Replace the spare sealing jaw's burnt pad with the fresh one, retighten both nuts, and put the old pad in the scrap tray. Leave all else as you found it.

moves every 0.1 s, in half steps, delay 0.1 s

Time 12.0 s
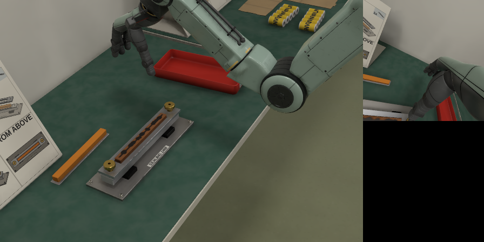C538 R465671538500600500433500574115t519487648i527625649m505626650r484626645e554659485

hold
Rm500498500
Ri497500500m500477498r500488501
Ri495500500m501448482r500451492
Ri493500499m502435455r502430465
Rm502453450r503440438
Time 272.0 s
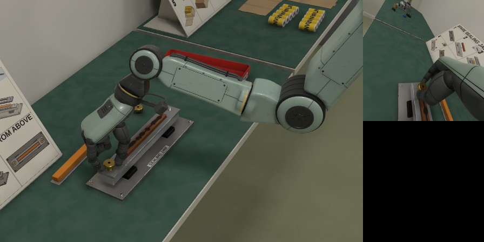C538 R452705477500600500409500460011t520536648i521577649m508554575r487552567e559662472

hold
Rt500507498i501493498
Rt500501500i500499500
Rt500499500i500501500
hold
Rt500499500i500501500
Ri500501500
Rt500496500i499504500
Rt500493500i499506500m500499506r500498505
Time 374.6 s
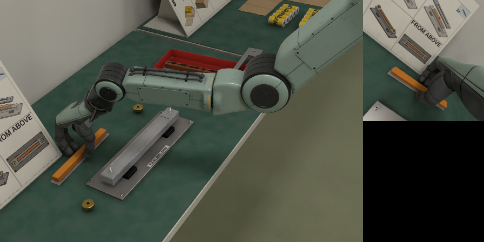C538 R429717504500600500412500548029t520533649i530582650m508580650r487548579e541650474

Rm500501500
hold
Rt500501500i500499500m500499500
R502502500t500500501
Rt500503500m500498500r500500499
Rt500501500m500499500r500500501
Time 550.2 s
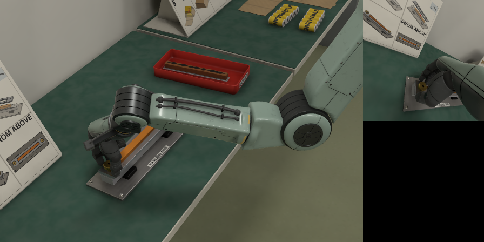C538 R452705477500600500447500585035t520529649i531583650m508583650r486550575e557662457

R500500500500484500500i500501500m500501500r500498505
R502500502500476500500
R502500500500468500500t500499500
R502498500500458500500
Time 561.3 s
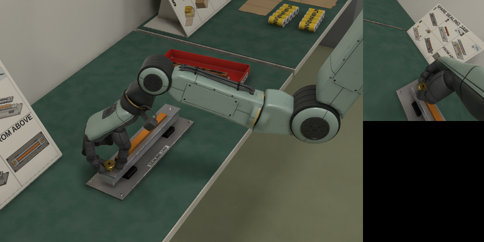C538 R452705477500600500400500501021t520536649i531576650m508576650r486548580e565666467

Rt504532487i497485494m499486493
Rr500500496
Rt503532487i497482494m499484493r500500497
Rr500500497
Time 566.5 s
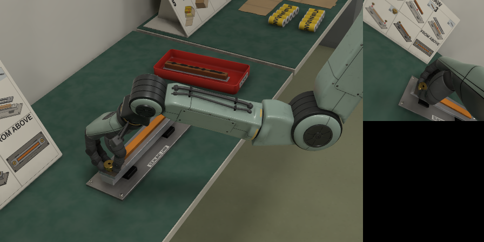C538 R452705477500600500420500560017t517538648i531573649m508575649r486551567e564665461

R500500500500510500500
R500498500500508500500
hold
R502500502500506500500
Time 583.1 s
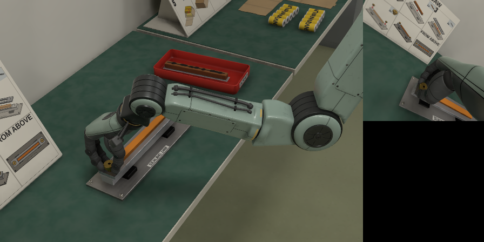C538 R452705476499600499420500560018t519537649i531573649m507576650r486551568e564665461

R504500506500506498500
hold
hold
hold
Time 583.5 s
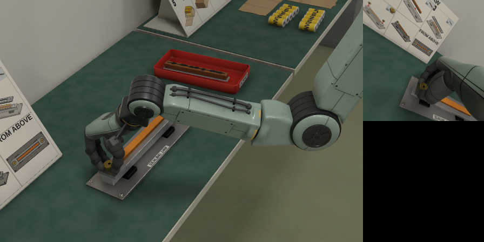C538 R452705476500600499421500562018t519537649i531573649m508576650r486551568e563665460

hold
hold
hold
R502500502500500500500
hold
hold
hold
R500500500500500500500
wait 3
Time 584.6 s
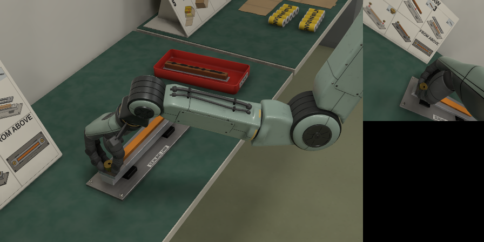C538 R452705476500600499421500561018t519537649i530573649m507576650r486551568e563665460

R500500500
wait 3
Rt502516496i499496499m500489496
Rt501506499i500498500m500496499
Rt500499500i500501500m500501500
hold
Ri500501500
Rt500500499i500501500m500501500
Rt500498500i500503500m500503500
Rt501493500i500508500m500507500r500499503
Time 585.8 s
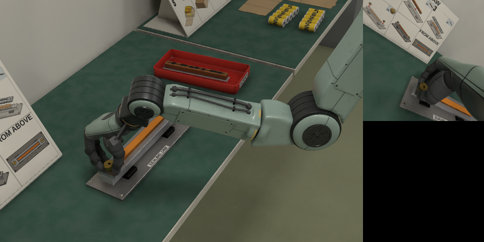C538 R452705476500600499421500561022t518535649i531575650m507578650r486551568e563665460

Rt501491500i500509500m500509499r500499506
Rt501494500m501509499r500499506
Rm501504500r500499507
Rm501498500r500499506
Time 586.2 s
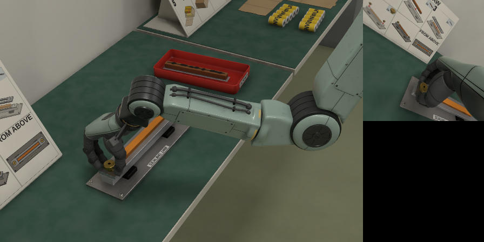C538 R452705476500600499421500561040t519527649i531584650m508588649r486550573e563665460

Rr500499505
Rm500497500r500499503
hold
hold
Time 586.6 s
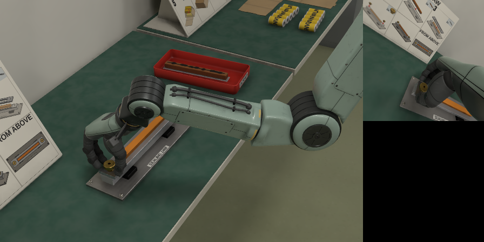C538 R452705476500600499421500561038t519527649i531584650m508585650r487548580e563665460

R502494504
R504486506502502500500
R504478504
R502472502i500501500
R501468510
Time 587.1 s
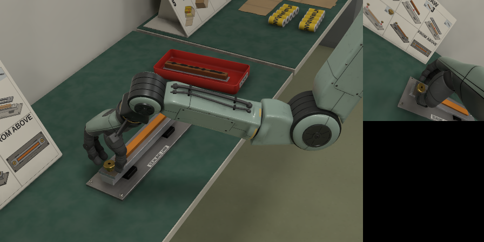C538 R452702477500600500422500562038t519527649i531584650m508585650r487548580e563665460

R504468522
R508476531500490498500
R507486539500478498500
R508494549500472500500
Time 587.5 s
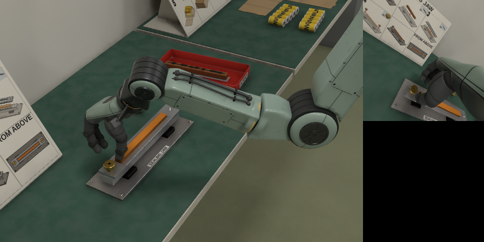C538 R453696482500600500418500558039t519527649i531585650m508585650r487548580e563665463

R509498561500470500500m500501500
R513500565500470500500
R511498565500470502500
R511498567500470500500
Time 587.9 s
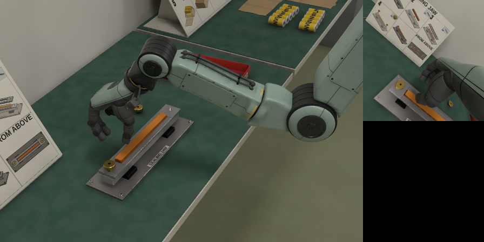C538 R456695495500600501407500537039t519527649i531585650m508586650r487548580e565665470

R511500567500470500500
R511500565498472500500
R509500565500472500500t500499500
R511502565500470500500
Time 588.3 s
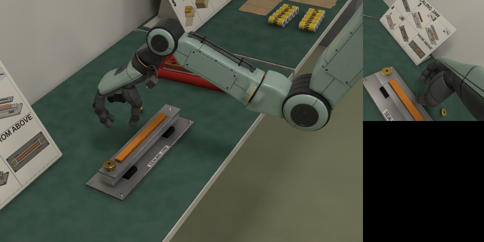C538 R458695510500600500401500515039t519527649i531585650m508586650r487548580e563663479

R511502565500470500500
R511500565500472500500
R511498565500472500500
R513500565500470500500
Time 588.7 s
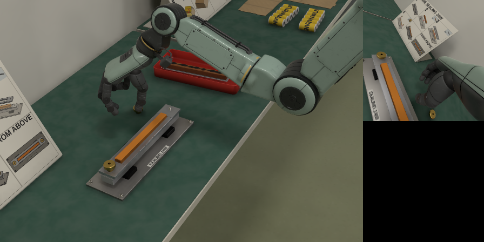C538 R460696525500600500400500492040t519526649i531585650m508586650r487548580e560659489

R513500565500470500500i500501500
R511500565500472500500
R509500565500472500500
R508502555500470500500
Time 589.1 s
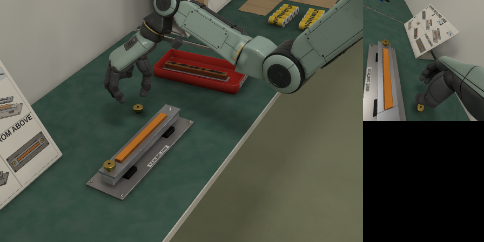C538 R463696539500600500405500470041t519526649i531586650m508586650r487548580e555651501

R506508545500470500500
R505522539500478500500
R505536535500488500500m500501500
R504544520500494500500
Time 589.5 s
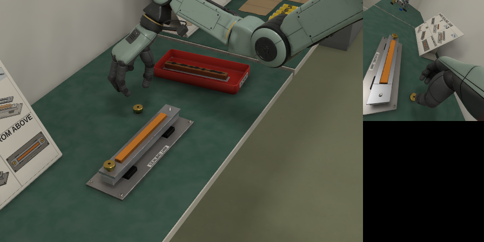C538 R464699549500600500412500452041t519526649i531586650m508586650r487548580e550642511

R502544506502496500500
R502540500502496500500
R500530500
R500520502500498500500
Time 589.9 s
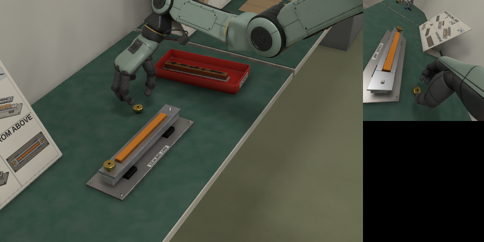C538 R465709551500600500414500449041t519526649i531586650m508587650r487548580e549640512

R500514500
hold
R502502498
hold
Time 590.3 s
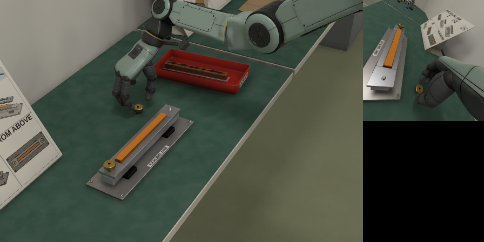C538 R465711551500600500415500448041t519526649i531586650m508587650r487548580e549639513

R500500500
hold
hold
R500504500m500499500
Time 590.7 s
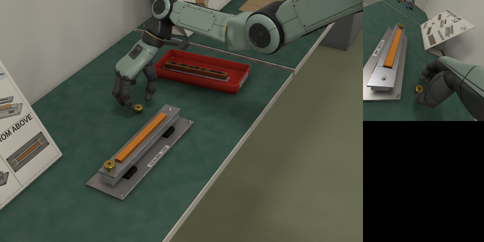C538 R465711551500600500415500448041t519526649i531586650m508587650r487548580e549639513

R500506500t500501500i500499500
R500510500t500504500
R498512502t500501500m500499500
R498514502t500502500
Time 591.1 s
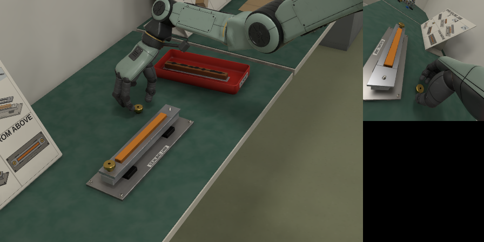C538 R465713551500600500415500448038t519528649i531585650m508586650r487548580e548638514

R498514502t500499500i500499500m500499500
R498514500t500502500
R500512500t501506499i500498500m500497499r500500498
R500510500t501500500i500501500m499500500r500501500
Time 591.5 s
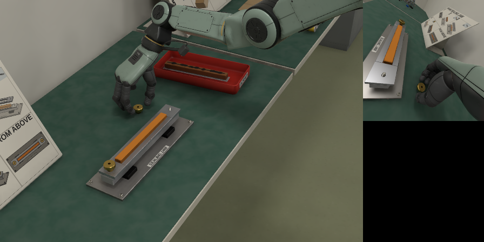C538 R464716551500600500415500448036t519529649i531584650m508585650r487548580e547636515

R498508500t500504499i500498500m500498500r500500499
Rt499497501i500499501m500500501r500500501
Ri500499500
hold
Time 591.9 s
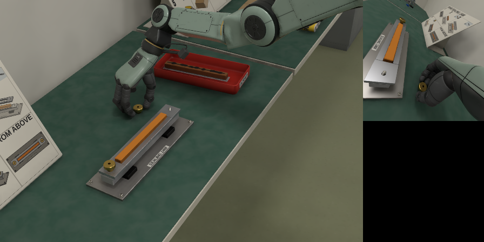C538 R464718551500600500415500448035t519529649i531583650m508583650r487548579e546635515

Rt500499500
Rt500503500i500498500m500498500
Rt500504499i500499500
Rt501508499i500498500m500497499r500500498
Rt500501500i500498500m500498500r500500501
Rt500502500i500499500m500498500r500499500
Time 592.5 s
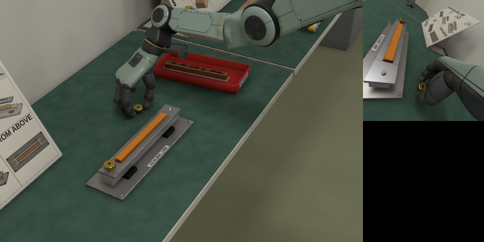C538 R464718551500600500415500448028t520534648i531581650m508581650r487549579e546635515

Rt500505499i500497500m500497500r500500498
Rt501508498i500496499m500496498r500500496
Rt501508498m500496498
Rt500506499m500496499r500500497
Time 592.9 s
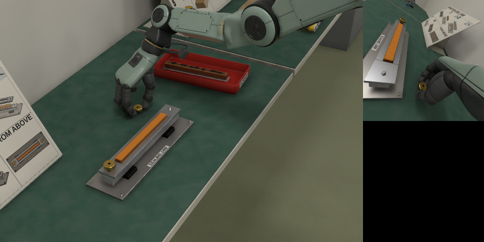C538 R464718551500600500415500448022t520537648i531578649m508578649r487548576e546635515

Ri499498500r500500497
Rr500500497
Ri499497500m500496499r500501497
Rt500506498i500496499r500501497
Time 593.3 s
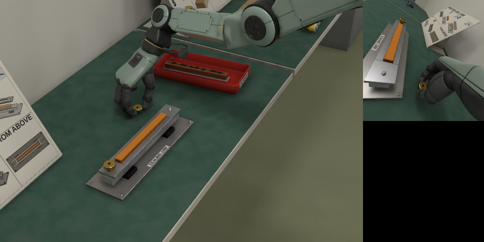C538 R464718551500600500415500448021t520538648i530578650m508578650r487548573e546635515

hold
Rt500507498m500495499r500501497
hold
R500496500
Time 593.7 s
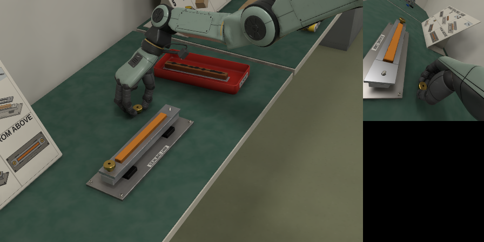C538 R464718551500600500415500448021t520538648i531577649m508577650r487550569e546635515

R500490500r500502498
R500482500
R500474502
R502466500
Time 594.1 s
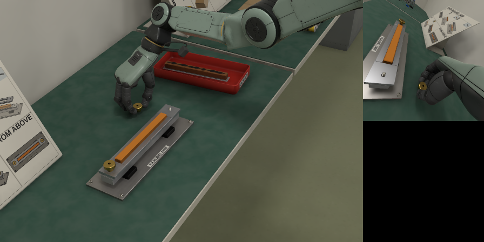C538 R464715551500600500415500448021t520538648i531577649m508577650r486552567e547637514

R502460500
R504456498
R506456496
R513460493
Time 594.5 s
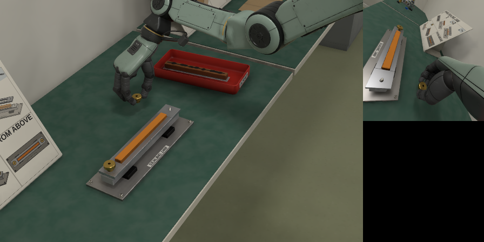C538 R465706551500600500415500448021t520538648i531577649m508577650r486552567e550640512

R517464487500500500500
R526474480
R532482476
R534490475
